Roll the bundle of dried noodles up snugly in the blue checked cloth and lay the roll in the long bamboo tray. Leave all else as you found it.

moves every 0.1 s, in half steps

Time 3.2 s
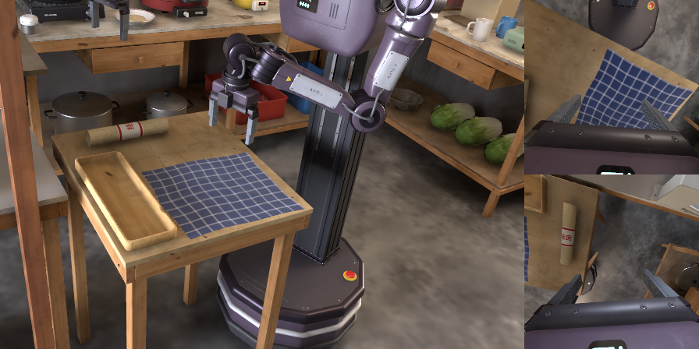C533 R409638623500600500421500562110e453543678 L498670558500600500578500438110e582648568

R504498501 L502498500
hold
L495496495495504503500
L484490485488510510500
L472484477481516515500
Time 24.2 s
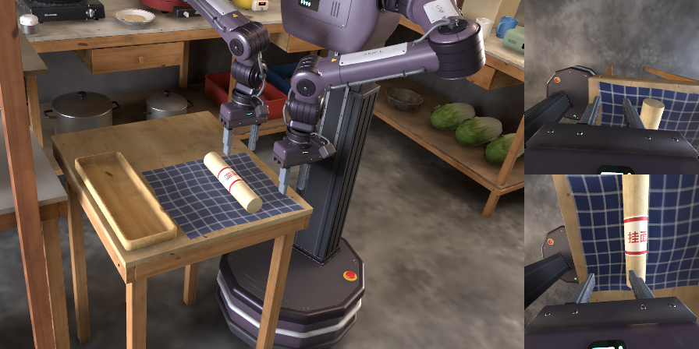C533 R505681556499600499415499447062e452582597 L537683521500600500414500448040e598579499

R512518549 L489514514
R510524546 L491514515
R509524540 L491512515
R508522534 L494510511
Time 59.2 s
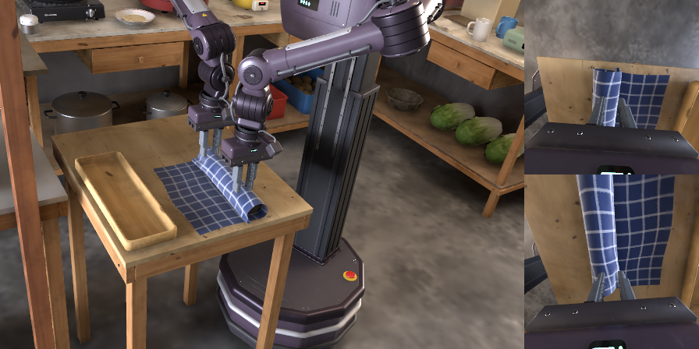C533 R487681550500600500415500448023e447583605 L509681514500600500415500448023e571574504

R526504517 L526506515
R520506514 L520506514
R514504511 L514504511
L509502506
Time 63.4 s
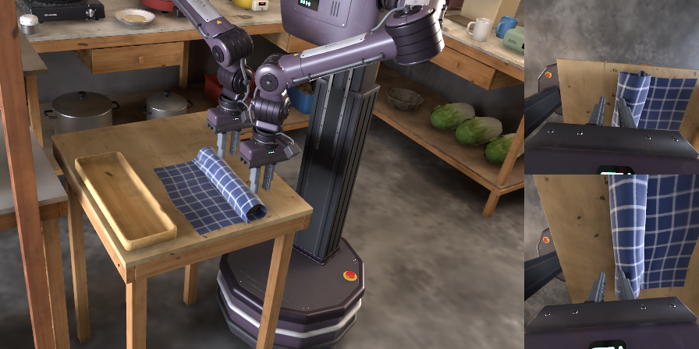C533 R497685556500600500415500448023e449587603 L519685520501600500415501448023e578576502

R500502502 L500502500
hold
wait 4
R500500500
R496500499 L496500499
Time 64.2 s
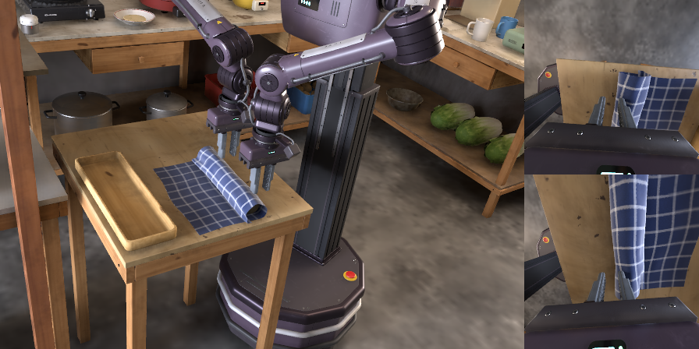C533 R497685556500600500415500447023e449588603 L519685520501600500415501448023e578576502

R492500497 L492500497
R489500494 L489500494
R487498494 L487500494
R485500491 L485500491
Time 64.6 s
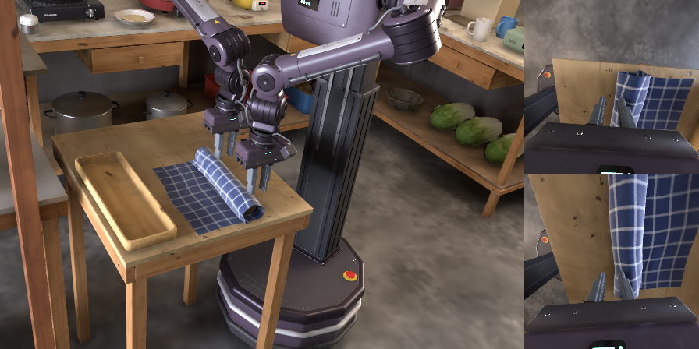C533 R495685555500600500415500447023e449587604 L516685519501600501415501448023e576576502

R483500491 L485500491
R483500491 L485500491
R483500491 L483500491
R483500491 L483500491
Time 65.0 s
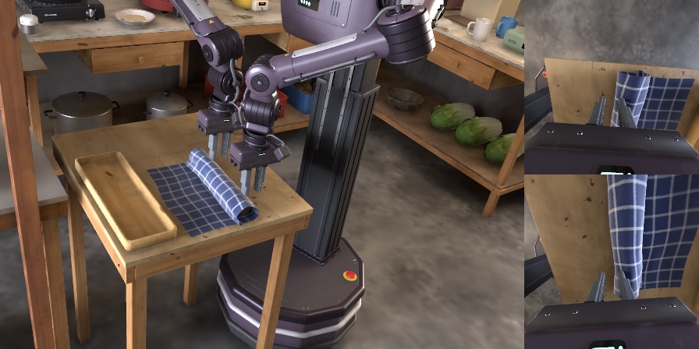C533 R491685552500600500415500448023e448587604 L513685517501600501415501448023e574577503

R485502491 L483500491
R485502491 L485502491
R485500491 L485502491
R485502491 L483502491
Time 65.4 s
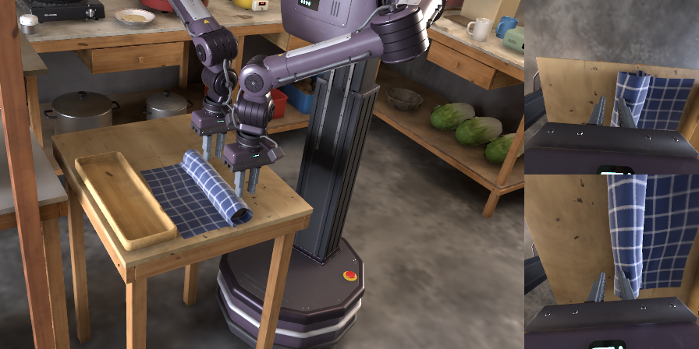C533 R488685550500600500415500447022e448586604 L510685515501600501415501448023e571577504

R483502491 L483502491
R483504493 L483502491
R485504491 L485504491
R485502491 L485502491
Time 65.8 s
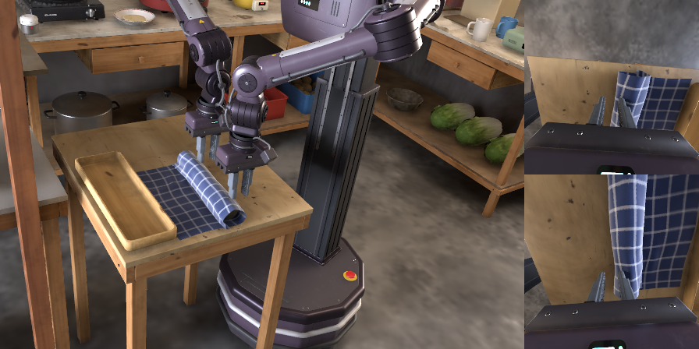C533 R484685548500600500415500448022e448586604 L506685512501600500415501448023e568578505

R485502491 L485502491
R485500491 L485500491
R485500493 L485500491
R485500493 L485500491
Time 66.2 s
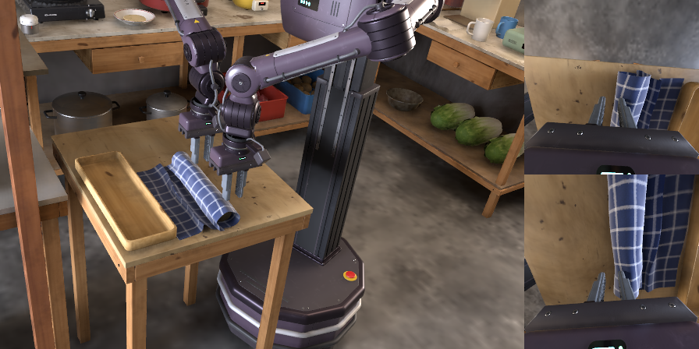C533 R481685546500600500415500447022e448586604 L502685510501600501415501448023e566578506

R485500491 L485500491
R485500491 L485500491
R485500491 L485500491
R485500491 L485502491
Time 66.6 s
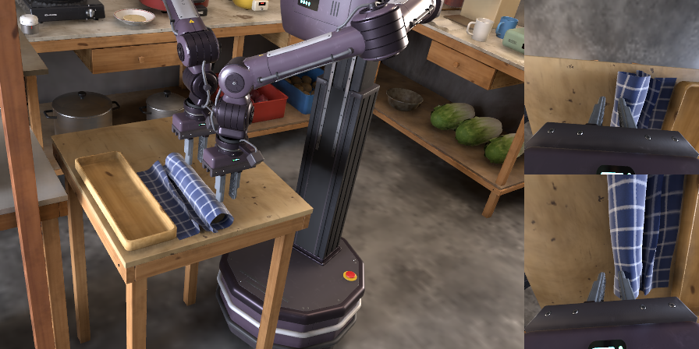C533 R477685544500600500415500448023e448585604 L499685508501600501415501448023e563579508

R483500491 L485502491
R483502491 L485500491
R485502491 L485502491
R485502493 L485502491
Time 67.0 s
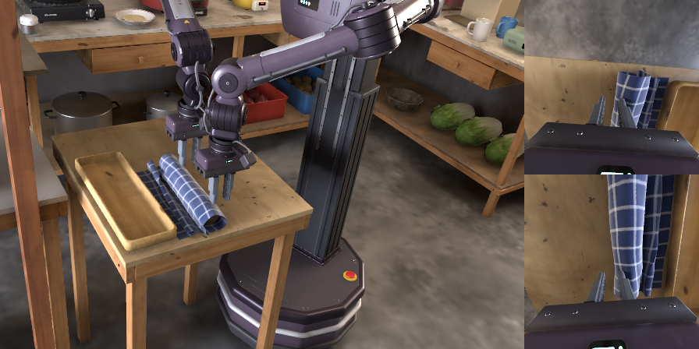C533 R473685541500600500415500447022e448585604 L495685506501600500415501448023e560579510

R485502493 L485502491
R485502493 L487502494
R489502494 L489502494
R490502496 L492502497
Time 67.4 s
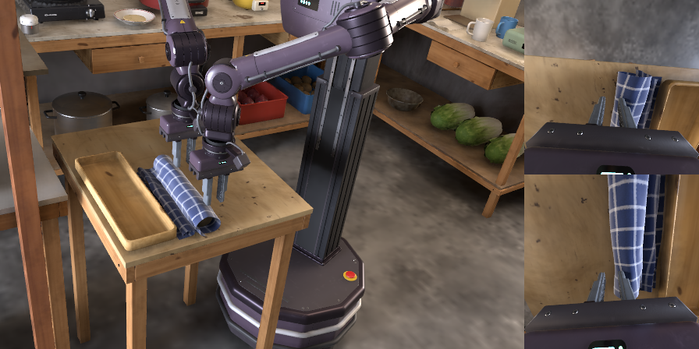C533 R470685540500600500415500448022e449585603 L492685504501600500415501448023e557580512

L496502499
R498502500
hold
hold
